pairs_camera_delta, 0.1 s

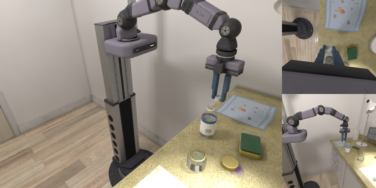R 324 12 789, 6 87 50, 68 33 -66, 29. Camera 553, -5 -87 -49

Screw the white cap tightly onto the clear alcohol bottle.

position x=-12 y=-33 z=-33 rotation rx=-0.9 ry=-13.9 rz=-7.9 grip=-10
